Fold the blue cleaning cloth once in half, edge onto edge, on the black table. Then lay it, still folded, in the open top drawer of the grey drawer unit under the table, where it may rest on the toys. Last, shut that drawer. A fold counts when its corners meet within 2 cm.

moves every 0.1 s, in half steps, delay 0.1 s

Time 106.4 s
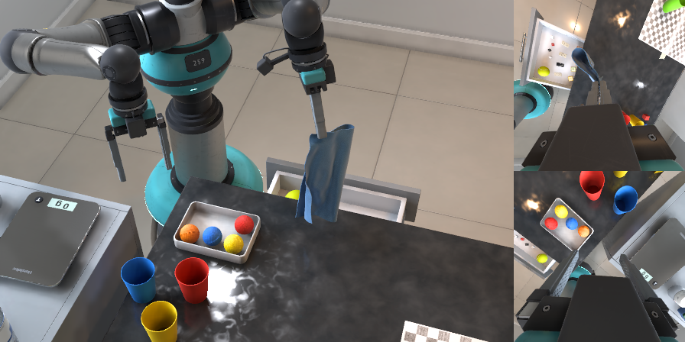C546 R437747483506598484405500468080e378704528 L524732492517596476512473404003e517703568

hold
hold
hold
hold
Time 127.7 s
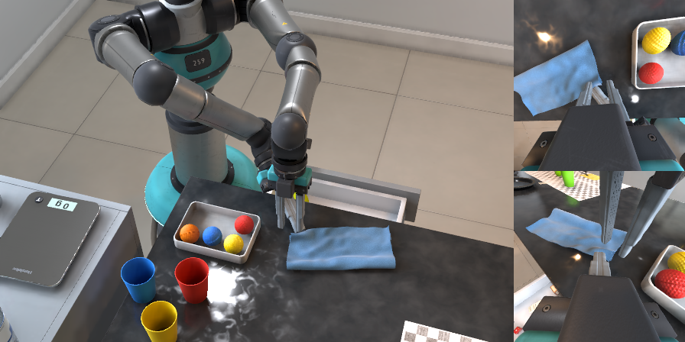C546 R513792480534544417408500462000e442722522 L508786479501598482405507531028e513731557

R500500500497508498500 L490506470484490508500
R501500498496508499500 L489508465480488510500e512506501
R501500498496508499500 L489512467484490508500e505506504
R500500500498508499500 L493516475489494505500
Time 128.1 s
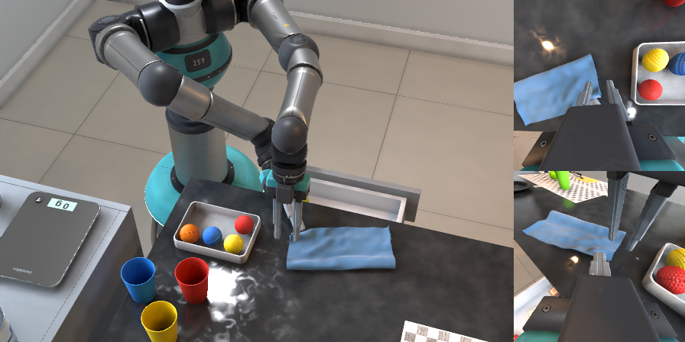C546 R513792480530541414406499467000e444723523 L506787472497595470403504523028e515733557

L493522482
L495524489
L499516494
L500506497
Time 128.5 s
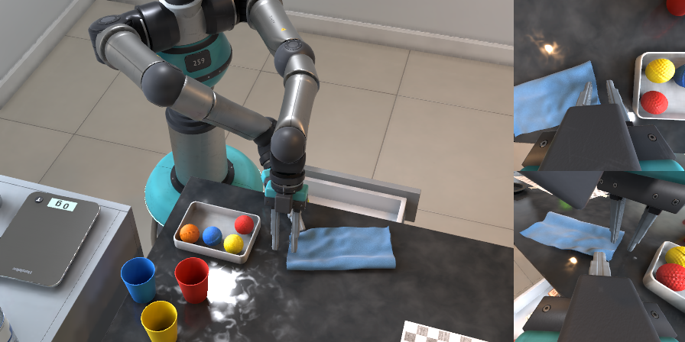C546 R513792480528541413405500470000e446724524 L505792469496594467402503521028e513736556

hold
hold
hold
L500506500
L500510500
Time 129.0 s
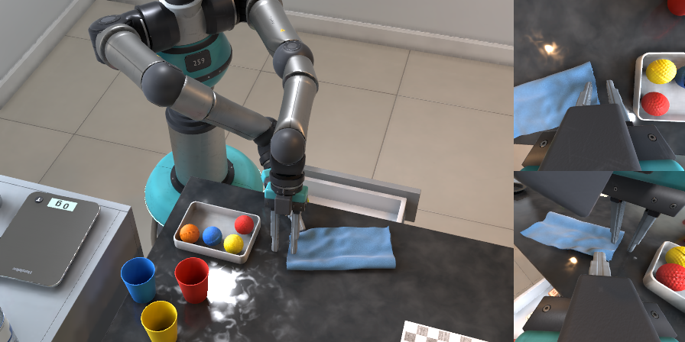C546 R513792480528541413405500469000e445724524 L505792469496594467402504521028e512736556

L500508500
L500506500
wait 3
R501494498
R500488497
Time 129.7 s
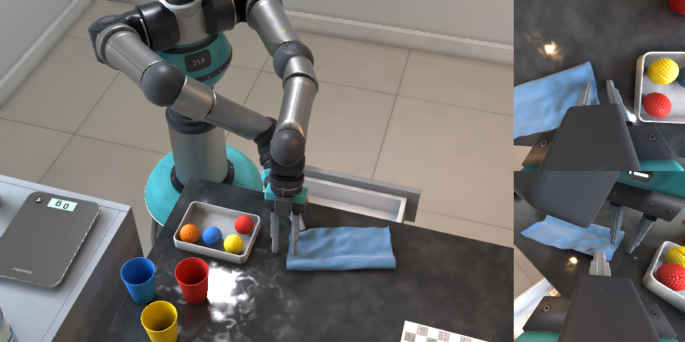C546 R513792480528541413405500469000e445724524 L505793469497594467402504521028e512737556

R500490493
R500496490
R499500487
R499504487
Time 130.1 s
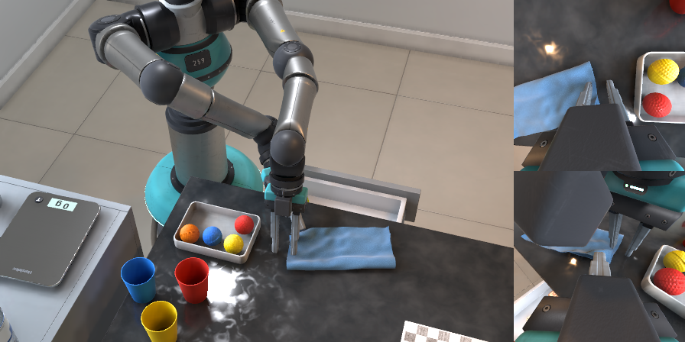C546 R513790479528541413405500469000e445723523 L505793469497594467402504521028e512737556

R500510493
R500512497
R500510500
hold
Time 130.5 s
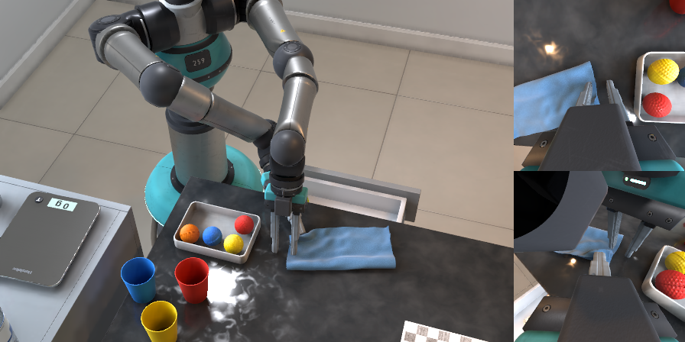C546 R512792478528541413405500469000e445724523 L505793469497594467402504521028e512737556

R500504500500500500500
hold
L500504500
L500492500
L502478501
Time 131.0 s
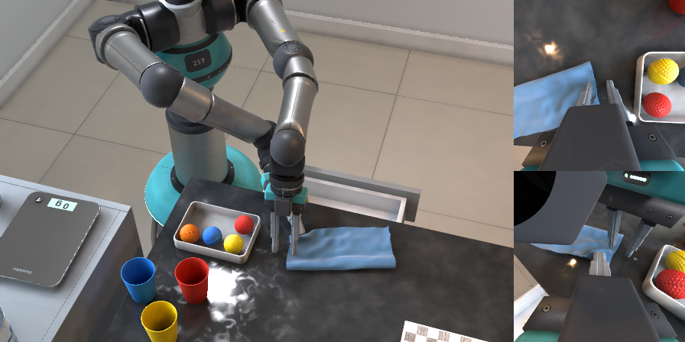C546 R512792478528540413405500470000e445724523 L505793469497594467402504521028e512737556

L504468505500498500500
L506468512502494501500
L512480521507488500500
L518492530510484500500
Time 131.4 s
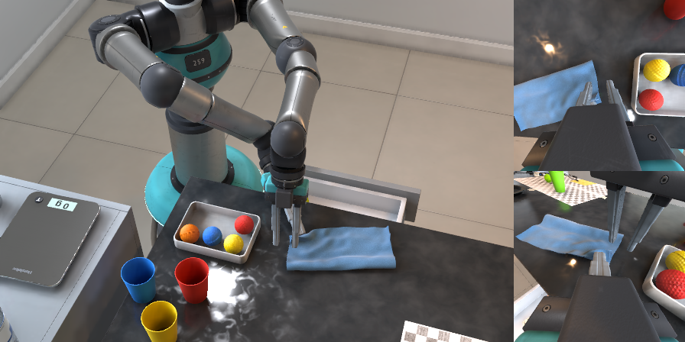C546 R513792477528540413405500470000e445724523 L506787470497595467402504519028e514734557

L516498529508486499500
L513500522506488499500
L506502512
L502500504502498501500
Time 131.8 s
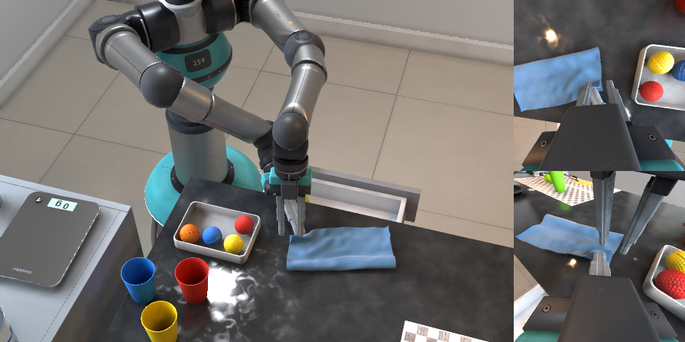C546 R513792477528540413405500470000e445724523 L509786476501596473400503509028e518732559

L500500500
hold
L500502500
L500508497501500498500
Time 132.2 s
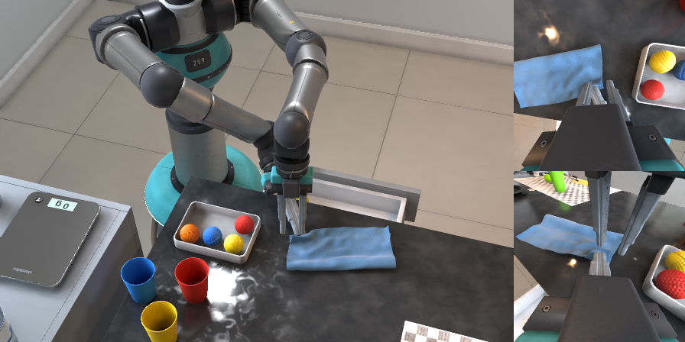C546 R513792477528540413405500470000e445724523 L509786476501596474400503508028e519732559

L499512494
L498512496
L501510496
L500510493
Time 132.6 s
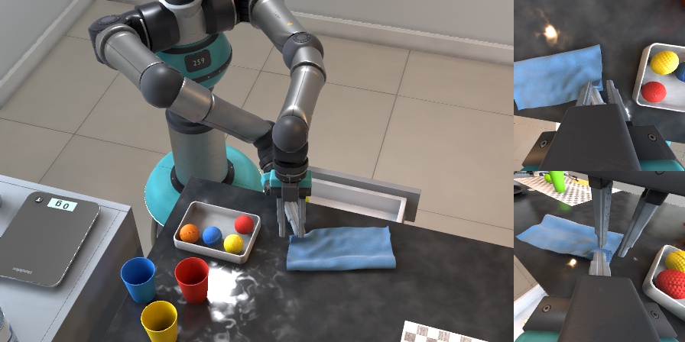C546 R513792477528540413405500470000e445724523 L509788476501597474400503508028e517733558

L500510490
L500510490
L500512490
L499512492
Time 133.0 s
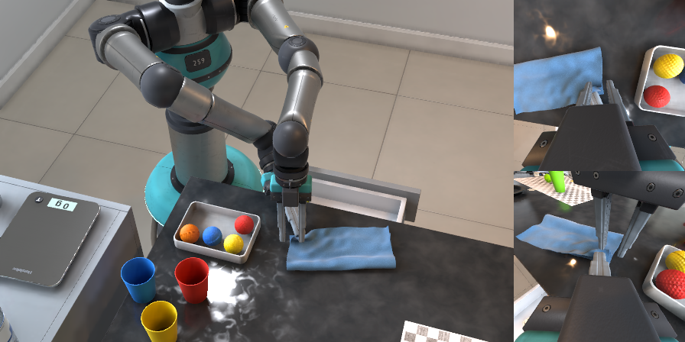C546 R513792477528540413405500470000e445724523 L509790474501597474400503508028e514734557

L499510494
hold
hold
hold
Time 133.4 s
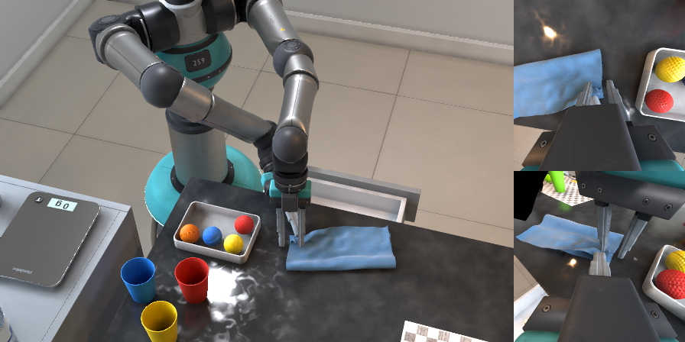C546 R513792477528540413405500470000e445724523 L509792473501597474400503508028e512736556

L503492502
R500506500 L502482507
L501476506
L500480500
L500488490497500500500
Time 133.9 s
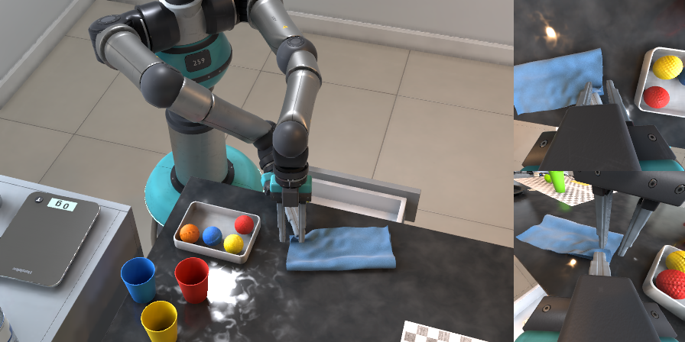C546 R513792477528540413405500470000e445724523 L509789474501596474400504508028e514734557

L499496482494500501500
L497506480494500501500
L498516486496500499500
L501520491
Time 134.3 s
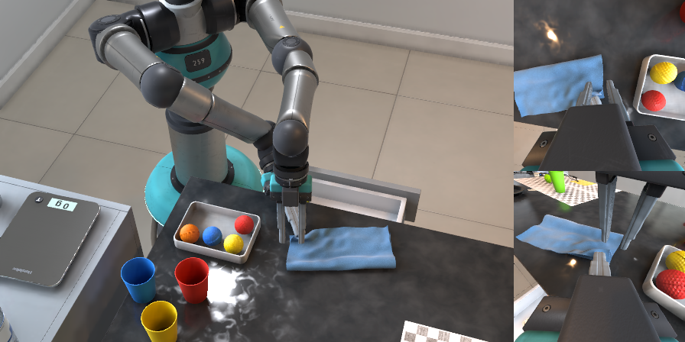C546 R513792477528540413405500470000e445724523 L509788471501596471400503508028e511734556

L501520496
L498512499
hold
L501502498
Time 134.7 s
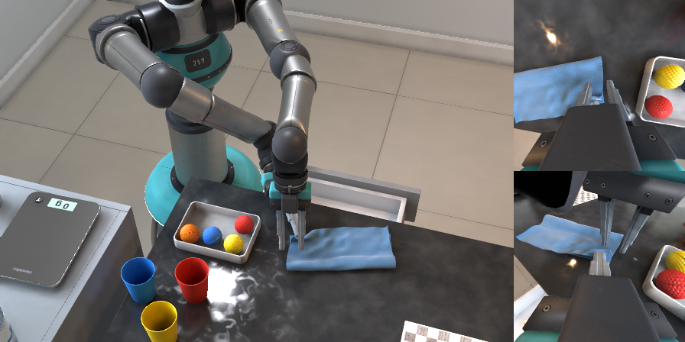C546 R513792477528540413405500470000e445724523 L509791470501595470400504508028e510736555

hold
hold
hold
L500504500
L500508500
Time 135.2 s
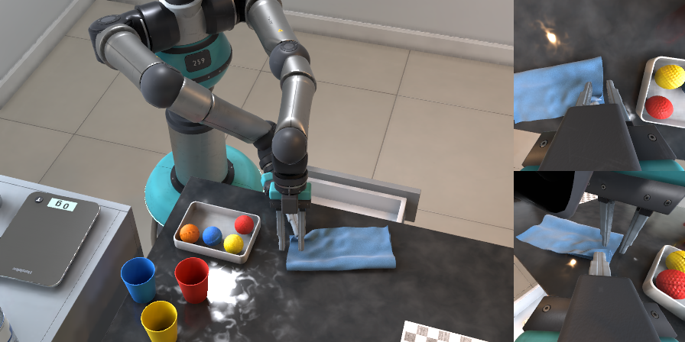C546 R513792477528540413405500470000e445724523 L509792470501595470400504508028e510736555

L500508500
L500506500
L500506500
L501504498
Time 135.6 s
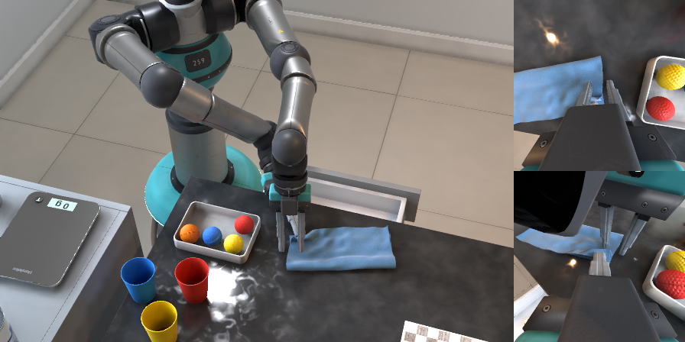C546 R513792477528540413405500470000e445724523 L509793470501595470400504508028e510737555

L501502496497500500500
L499504492496500502500
L500504490494500501500
L498502489494502501500
